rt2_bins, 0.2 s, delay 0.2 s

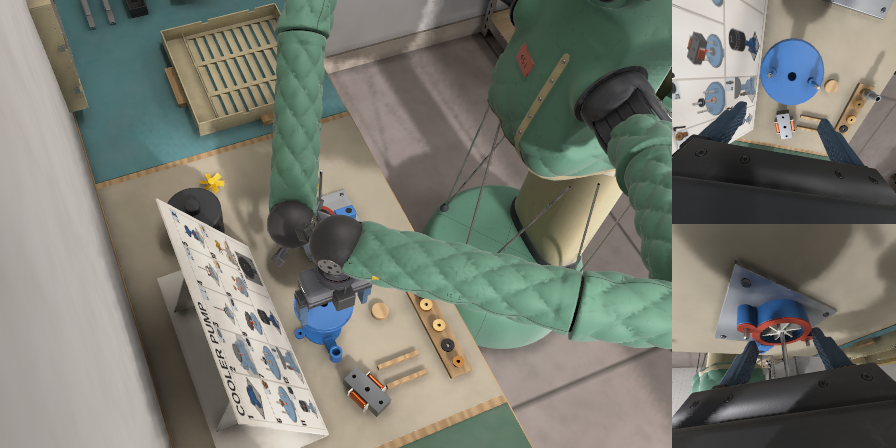R 687 125 46, -43 -47 -77, 74 -68 0, 75. L 757 385 179, 0 0 -100, -100 -5 0, 100. Base. Camera 987 878 1306, -22 -49 -85, -94 34 5

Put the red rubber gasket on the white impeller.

0 128 127 128 128 128 128 51 128 128 128 128 128 128 24 128 128 128
